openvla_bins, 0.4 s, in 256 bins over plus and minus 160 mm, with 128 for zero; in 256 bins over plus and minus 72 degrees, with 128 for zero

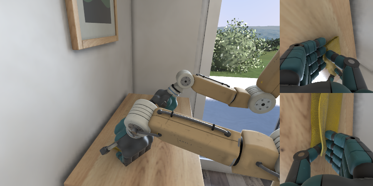R 43 132 816, -59 73 35, -76 -65 8, 0, tips 0 -15 181, 43 7 184, 14 7 184, -14 7 184, -43 7 184. L -50 205 640, -21 53 82, -58 -74 34, 0, tips 0 11 177, 43 -12 183, 14 -12 183, -14 -12 183, -43 -12 183. Camera 1423, 0 -93 -38

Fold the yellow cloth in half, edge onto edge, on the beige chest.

129 129 128 128 128 128 0 128 128 128 128 128 128 128 128 128 128 128 128 128 128 128 132 129 126 128 129 129 0 128 128 128 128 128 128 128 128 128 128 128 128 128 128 128
